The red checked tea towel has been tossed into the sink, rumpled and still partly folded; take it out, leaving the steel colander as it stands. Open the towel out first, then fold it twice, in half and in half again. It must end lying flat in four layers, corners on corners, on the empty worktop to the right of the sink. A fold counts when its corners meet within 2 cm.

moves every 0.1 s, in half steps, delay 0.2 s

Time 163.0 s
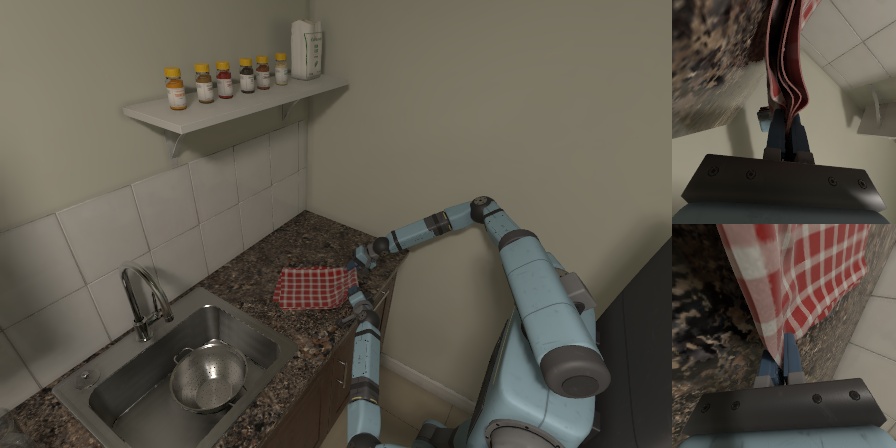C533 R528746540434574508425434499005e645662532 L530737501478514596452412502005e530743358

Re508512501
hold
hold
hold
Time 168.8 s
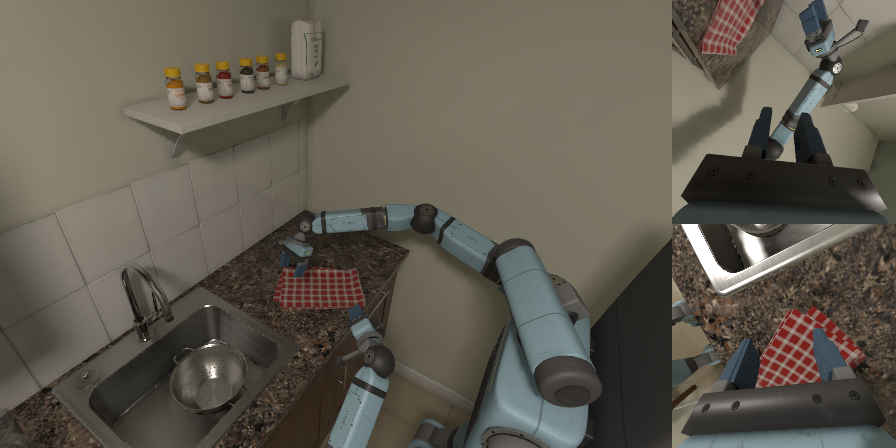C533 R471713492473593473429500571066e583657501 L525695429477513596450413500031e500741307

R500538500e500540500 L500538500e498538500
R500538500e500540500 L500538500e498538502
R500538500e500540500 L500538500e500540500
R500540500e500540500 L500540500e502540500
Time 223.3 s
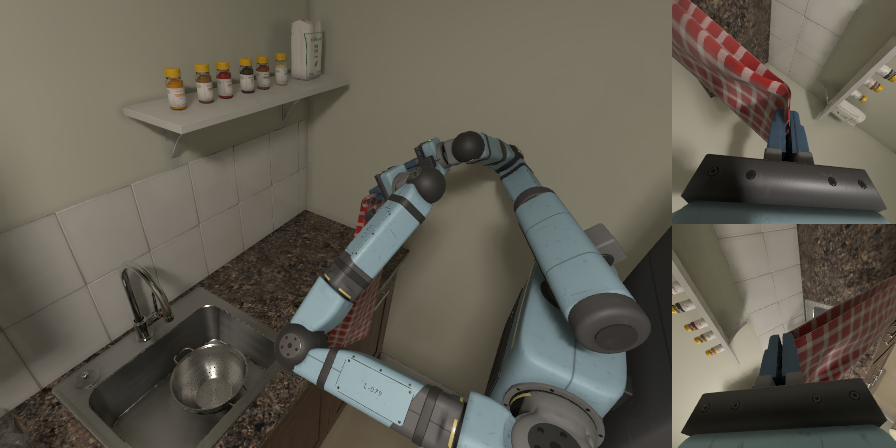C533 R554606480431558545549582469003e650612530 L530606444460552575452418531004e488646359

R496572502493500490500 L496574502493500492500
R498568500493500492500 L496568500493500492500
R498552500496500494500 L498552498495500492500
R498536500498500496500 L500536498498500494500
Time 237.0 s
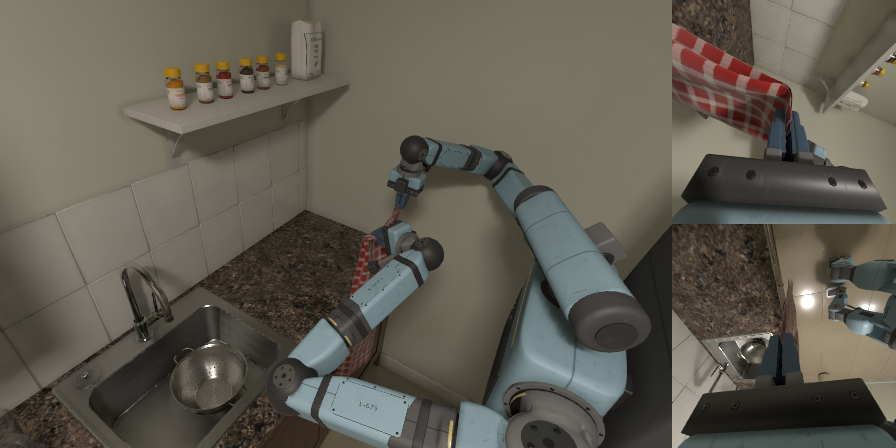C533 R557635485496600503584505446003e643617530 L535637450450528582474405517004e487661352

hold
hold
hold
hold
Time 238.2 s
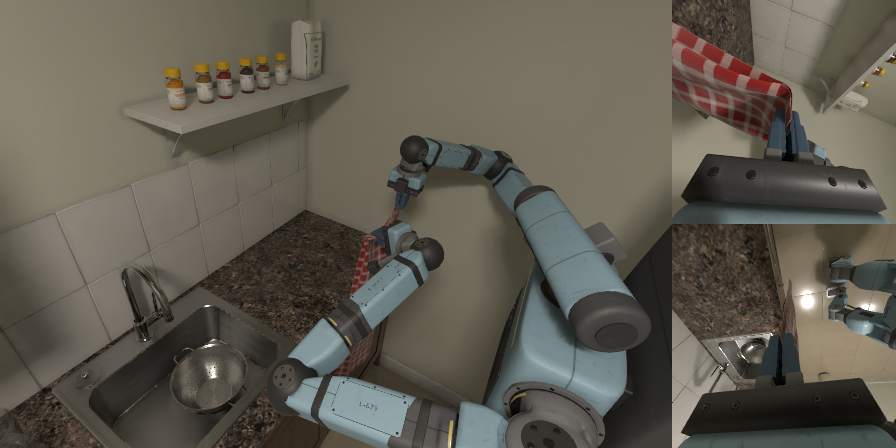C533 R557635485496600503584505446003e643617530 L535637450450528582474405517004e487661352

R486502507 L487502509
R473504518 L471504516
R452508530 L452506530
R437510539 L437508541
R429510543e459498491 L431508543500500498500
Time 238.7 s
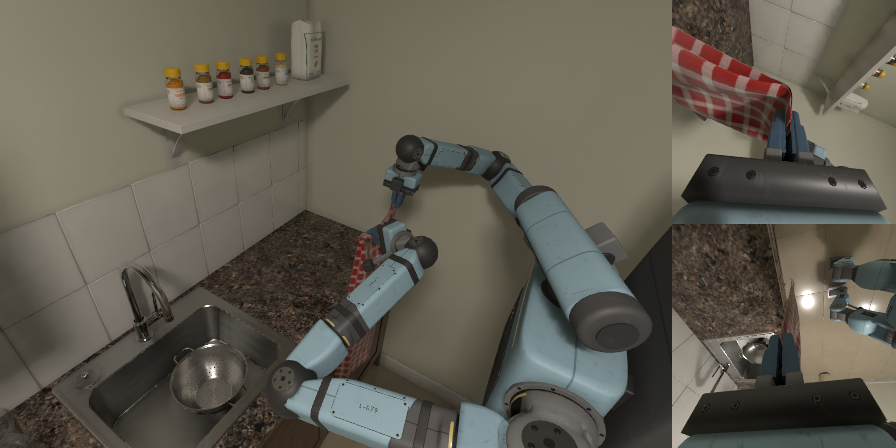C533 R551636489496600502584505446003e639618530 L529637453450528582474405517004e486661350

R429510545e457496489 L429508543
R431506545e457500489 L429506543500500498500
R431506545e455500487 L431504545
R429506545 L431504545498500498500
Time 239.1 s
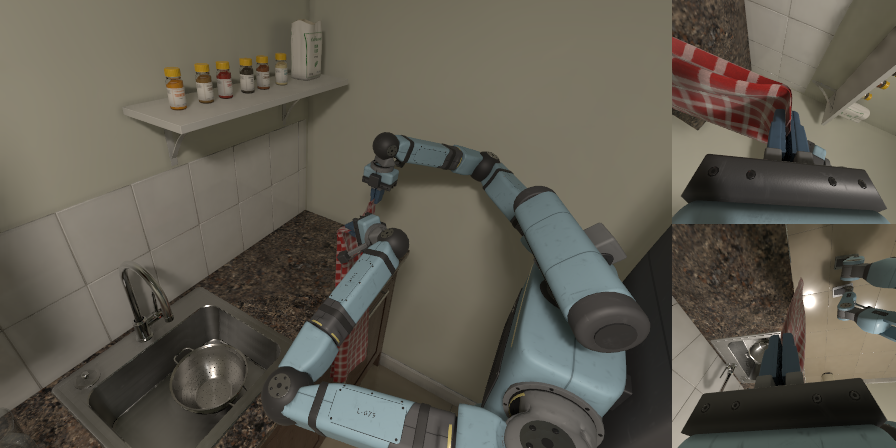C533 R535638499496600502584504446003e629618528 L514639463450529582472405517004e485662347

R429506545502500504500 L429504545498500496500
R429502545505500508500 L429500543498502496500
R431496545507500510500 L429496543498500496500e499476510
R431492543509500513500 L431490543498500494500e501472516
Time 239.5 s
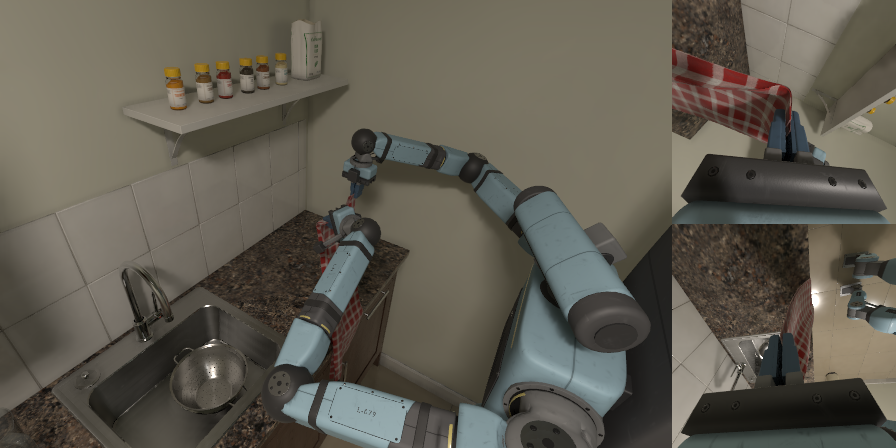C533 R520639509494600503584507446003e618618524 L498641474451532581470407519004e486660349

R431492543511500515500 L431488543495500492500
R431492545511500517500 L431488543495500492500
R431490545511500517500e466492478 L431488543495500492500
R435488541511500519500e470490480 L435488541495500492500
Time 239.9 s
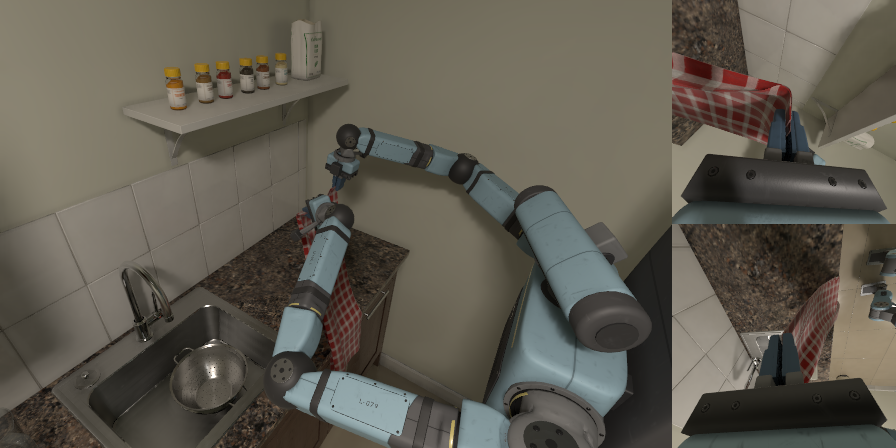C533 R505638519484598510583519447003e609617520 L483639483453537580465409522004e487654353

R440486536514500523500 L440488536495500492500
R444488536516500527500 L444484534493500490500
R448490534518500529500 L446488534493500490500
R450500532518500527500 L450498534495500492500
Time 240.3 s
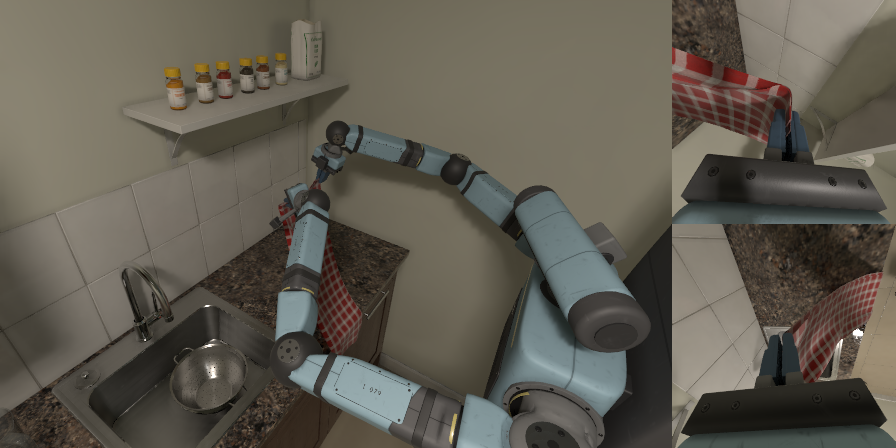C533 R492635528469593519579536450003e603616516 L469637492456544578459413526004e489648361

R454514529516500527500 L454514531495500492500
R458530527516500527500 L458528527496500494500
R464544525516500525500e505524508 L464542523498500496500
R471552520514500523500 L469552520498500496500
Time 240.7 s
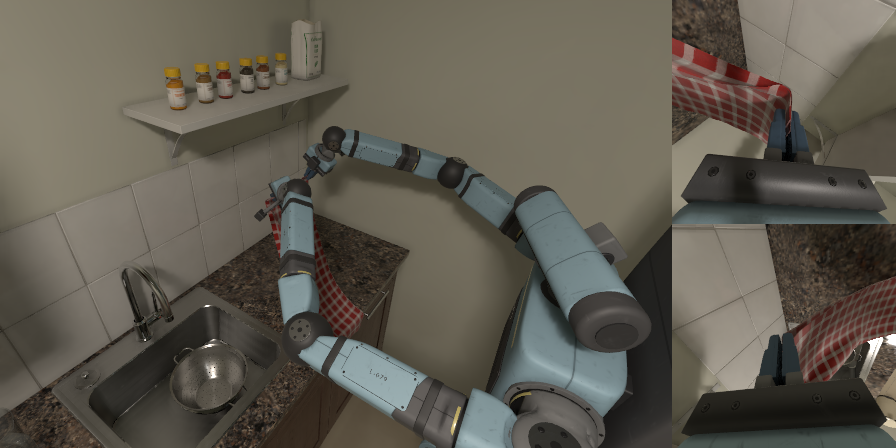C533 R481638534452582530570557456003e602621516 L458639498459549577454416529004e494644368

R479556514514500521500 L475554514
R487558509511500519500 L487556509500500498500
R492558505509500517500 L492558505498500498500
R496546502509500513500 L496548502
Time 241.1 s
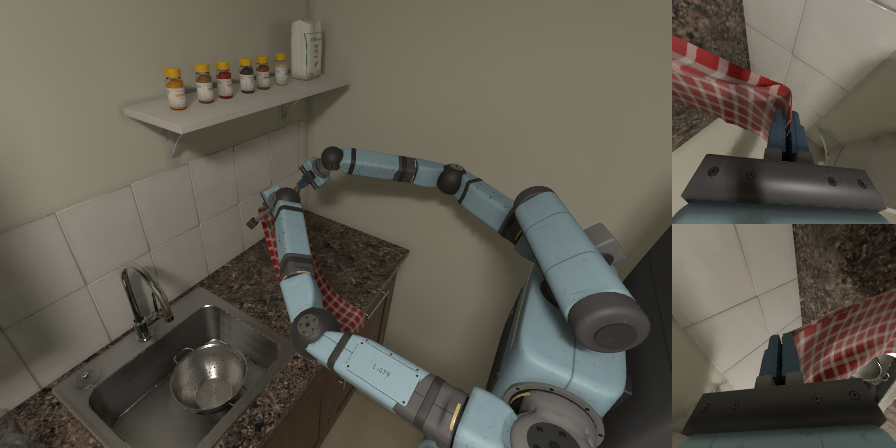C533 R476651538441571538560571462003e604628518 L453651502460551576452418530004e497649372

R498532500507500510500 L498530500
R500514500 L500516500
hold
hold
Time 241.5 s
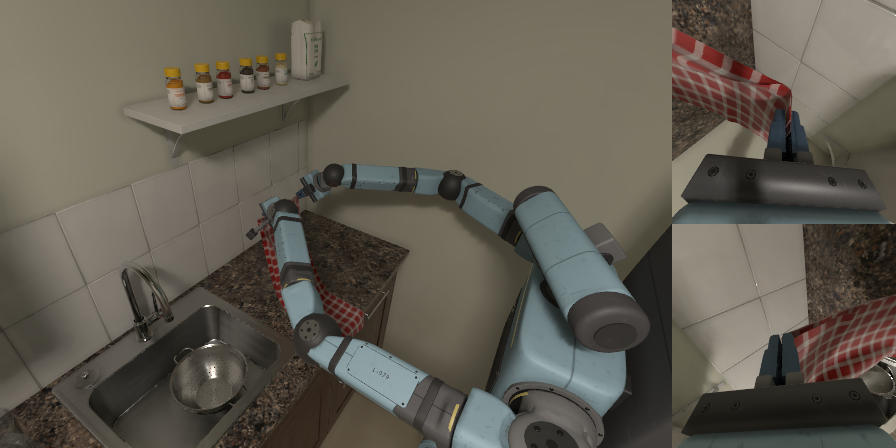C533 R476658538435564541554577465003e606632520 L452659502460552576452418531004e498652372

hold
R500500500
hold
hold
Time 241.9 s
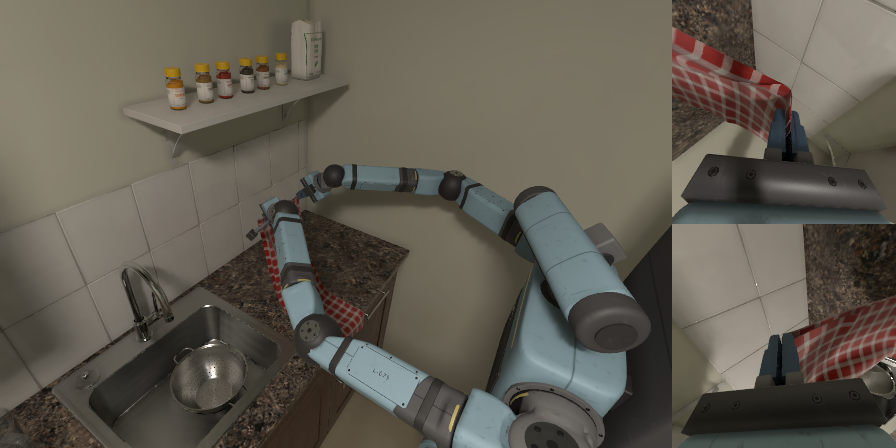C533 R476658538436564541554577465003e606632520 L452659502460552576452418531004e498652373

hold
hold
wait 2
R500488500 L500488500
R500476502 L500474500
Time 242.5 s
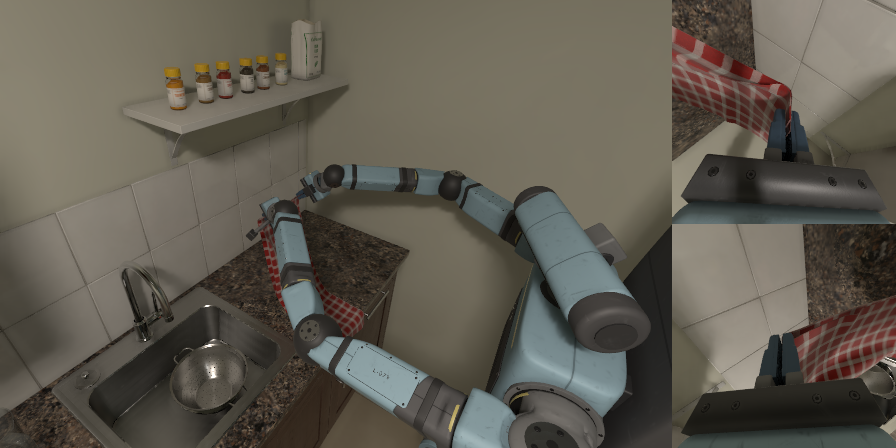C533 R476658538436564541554576465003e606632520 L452659502460552576452418531004e498652373

R500460502 L500458502
R500448502e500472496 L500446504e503462508
R500440504e500470496 L500440504
R500438504e496472494 L500440502
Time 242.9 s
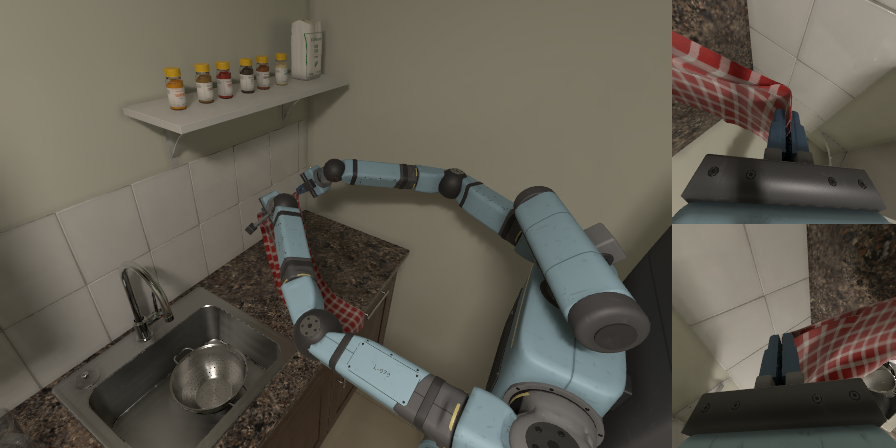C533 R476650538436564541554576465003e605628519 L452651503460552576452418531004e498647374

R500442504e496474494 L498440502502500502500
R498444504e498476494 L498444502
R498456502e496480494 L500454502
R500470502 L500470502
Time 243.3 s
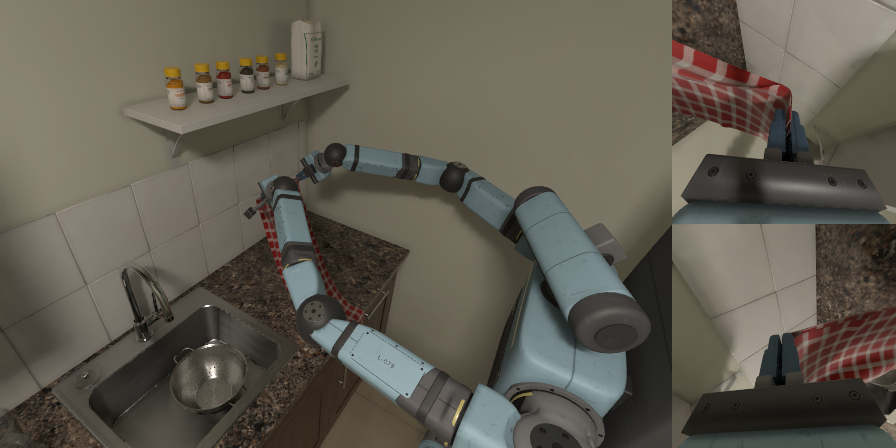C533 R476637539436564541554576465003e604623518 L452637503460551576453417530004e499639376

R502486502 L500484502
R500498502 L500498502
R498510502 L498510500
R498520500 L498522500
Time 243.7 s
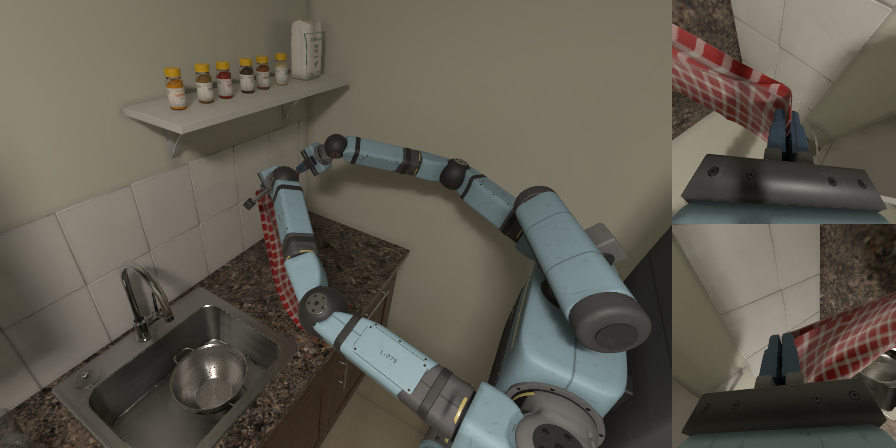C533 R476633540436564541554577465003e604621518 L452633504460551576453417530004e500636377

R500536500 L500536500
R500550502 L500548502
R500556504 L500554502
R500556502 L500556502
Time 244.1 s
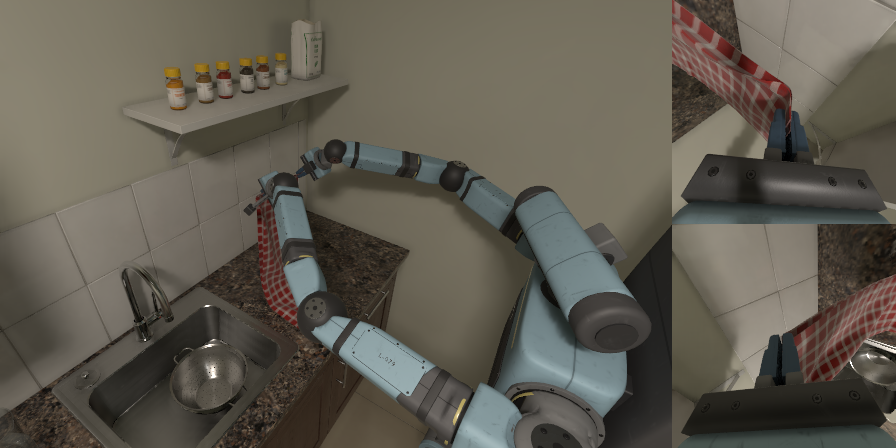C533 R476640540436564541554577465003e605625518 L452641504460551576453417530004e500641376

R500554500e502516504 L500554502
R500550500 L500552500
R500538500 L500540500
R500528500 L500528500
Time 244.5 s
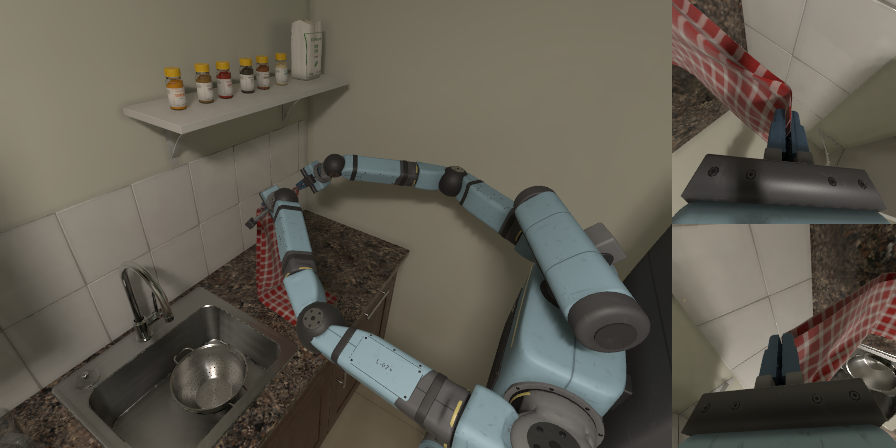C533 R476652540436564541554577465003e605629519 L452653504460551576453417530004e499648375

L500512500
R500504500
hold
hold
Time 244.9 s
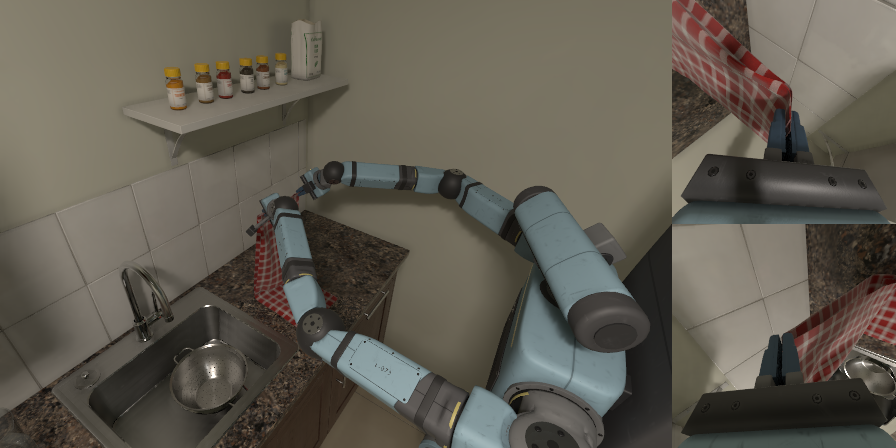C533 R476656540436564541554577465003e605631520 L452656504460551576453417530004e500650375

hold
hold
L500500500
hold
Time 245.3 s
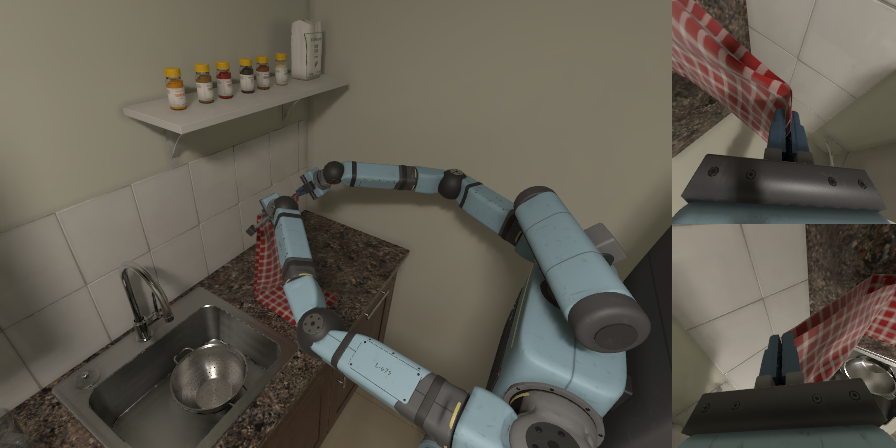C533 R476656540436564541554577465003e605631520 L452656504460551576453417530004e500650375

hold
hold
hold
hold
hold
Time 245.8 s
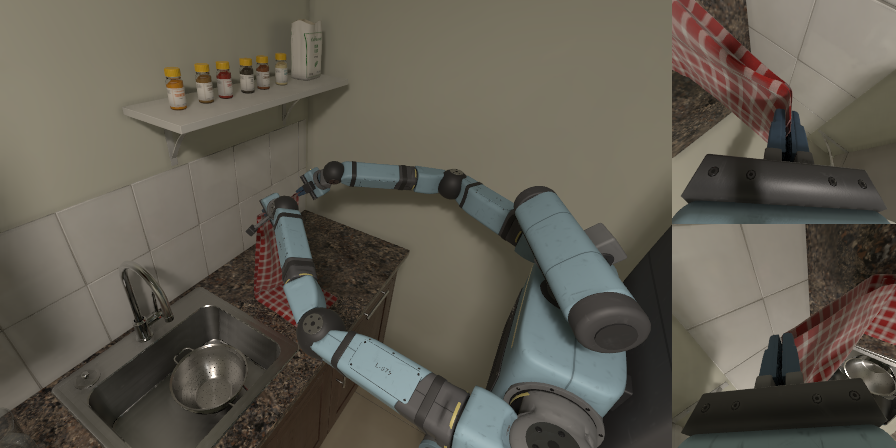C533 R476656540436564541554577465003e605631520 L452656504460551576453417530004e500650375

hold
hold
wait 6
R492502505502498504500 L494504502502498502500
R483508509502498506500 L488506505504498506500
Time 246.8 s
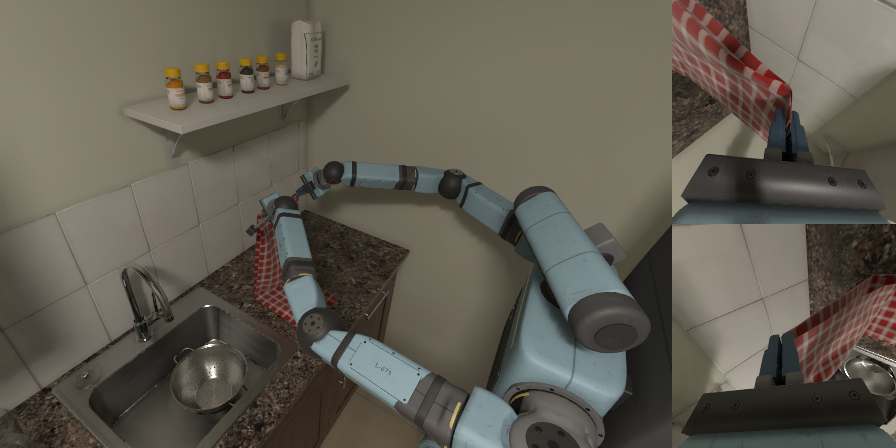C533 R476656540436564541554577465003e605631520 L452656504460551576453417530004e500650375

R471514514505496508500 L481510509507498512500
R461518519507496510500 L475514512507496516500
R457520521507496512500 L473516514509496515500
R459522519507494512500 L473516514509496515500
